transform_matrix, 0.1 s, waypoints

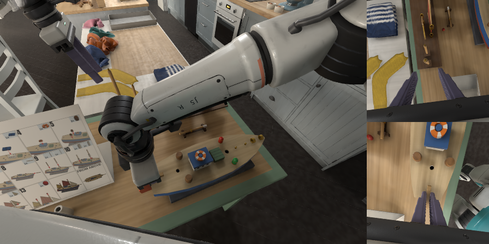R 284 124 131, 1 -2 -100, -86 -52 0, 9. L 547 377 277, 13 -23 -96, -86 -51 0, 56. Base. Head 9 51. Camera 145 12 572, 62 10 -77, 16 -99 0
right matrix: 0.518 -0.855 0.013 0.284 -0.855 -0.518 -0.021 0.124 0.025 0.000 -1.000 0.131; gripper: 0.009
left matrix: 0.496 -0.858 0.134 0.547 -0.826 -0.514 -0.231 0.377 0.267 0.004 -0.964 0.277; gripper: 0.056
base: 0.000 0.000 0.000
head: 0.164 0.885

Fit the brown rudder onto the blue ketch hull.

right matrix: 0.504 -0.864 0.012 0.284 -0.863 -0.504 -0.015 0.125 0.019 -0.003 -1.000 0.127; gripper: 0.007
left matrix: 0.500 -0.855 0.138 0.547 -0.823 -0.518 -0.233 0.377 0.270 0.003 -0.963 0.277
